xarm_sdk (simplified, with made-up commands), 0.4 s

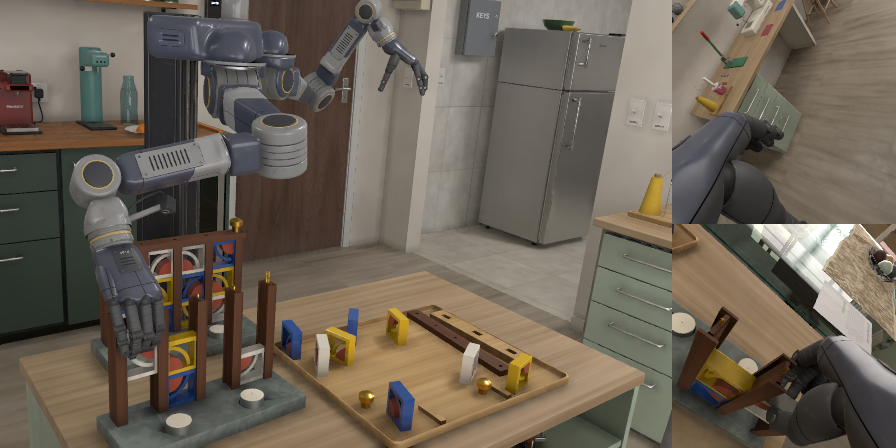R 71 -702 148, -3 4 -100, 73 -68 -5, 15, tips 16 34 124, 22 65 124, 3 64 123, -12 79 121, -26 88 109. L 430 382 445, 0 0 -100, -100 0 0, 96, tips 15 12 123, 21 -106 124, 4 -106 125, -13 -107 122, -28 -104 102. Base. Camera 402 -1561 604, -6 96 -28, 99 9 7
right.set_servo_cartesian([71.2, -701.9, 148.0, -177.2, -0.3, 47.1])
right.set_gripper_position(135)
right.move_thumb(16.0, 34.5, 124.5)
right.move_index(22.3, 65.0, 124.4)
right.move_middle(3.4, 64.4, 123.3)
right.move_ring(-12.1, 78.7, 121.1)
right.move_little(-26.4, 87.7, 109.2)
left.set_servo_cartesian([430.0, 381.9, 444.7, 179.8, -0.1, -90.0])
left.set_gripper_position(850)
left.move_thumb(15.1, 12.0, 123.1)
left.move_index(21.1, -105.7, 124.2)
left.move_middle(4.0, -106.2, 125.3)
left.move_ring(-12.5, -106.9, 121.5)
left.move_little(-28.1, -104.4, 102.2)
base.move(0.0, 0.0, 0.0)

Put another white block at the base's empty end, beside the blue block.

right.set_servo_cartesian([71.4, -702.0, 141.5, -177.2, -0.1, 47.1])
right.set_gripper_position(4)
right.move_thumb(16.0, 44.5, 121.5)
right.move_index(22.3, 60.0, 122.4)
right.move_middle(3.9, 59.0, 120.6)
right.move_little(-26.4, 91.7, 108.2)
left.set_servo_cartesian([429.8, 382.2, 444.4, 179.8, -0.2, -90.0])
base.move(0.1, 0.0, 0.0)
